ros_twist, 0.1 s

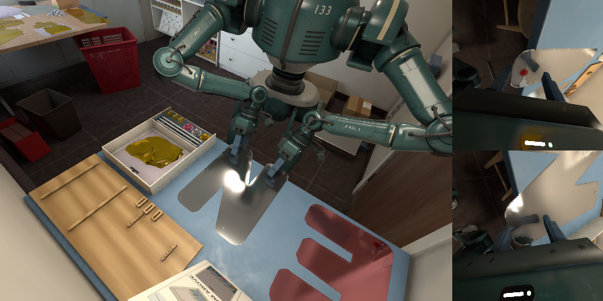R 296 -39 782, 55 5 -83, 83 -14 54, 63. L 318 107 782, 51 -25 -82, 82 -14 55, 62. Base. Camera 820 120 1371, -63 -25 -74, -45 89 8

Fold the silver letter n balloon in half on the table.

right_twist: {linear: {x: -0.011, y: 0.005, z: 0.050}, angular: {x: 0.00, y: 0.00, z: 0.00}}
right_gripper: {position: 0.048}
left_twist: {linear: {x: -0.006, y: 0.004, z: 0.042}, angular: {x: 0.00, y: 0.00, z: 0.00}}
left_gripper: {position: 0.048}
cmd_vel: {linear: {x: 0.000, y: 0.000}, angular: {z: 0.00}}
